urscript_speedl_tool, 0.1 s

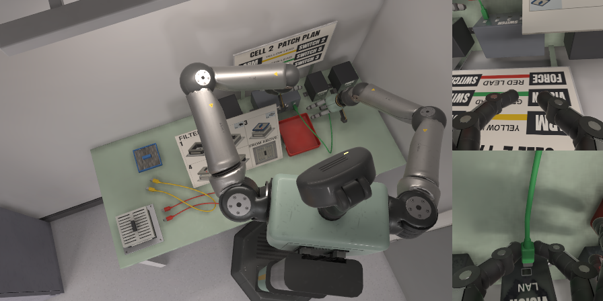R 407 1575 766, -21 94 29, -90 -6 -43, 8, tips 0 -14 144, 23 78 145, 0 12 146, -23 79 145. L 135 1286 710, -6 91 42, -98 2 -18, 20, tips 0 20 145, 23 -103 129, 0 -18 147, -23 -101 131. Base. Camera 1620, -3 94 33, 100 3 0

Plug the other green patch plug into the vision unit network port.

speedl(in_tool([-0.053, -0.010, 0.011, -0.16, 0.08, 0.14]), a=5) # right
rq_move(255) # right
set_thumb([0.000, 0.000, 0.000]) # right
set_index([0.000, 0.000, 0.000]) # right
set_middle([0.000, -0.001, -0.011]) # right
set_ring([0.000, 0.000, 0.000]) # right
speedl(in_tool([0.000, 0.000, 0.000, 0.00, 0.00, 0.00]), a=5) # left
rq_move(214) # left
set_thumb([0.000, 0.000, 0.000]) # left
set_index([0.000, 0.000, 0.000]) # left
set_middle([0.000, 0.000, 0.000]) # left
set_ring([0.000, 0.000, 0.000]) # left
set_base([0.000, 0.000, 0.00])
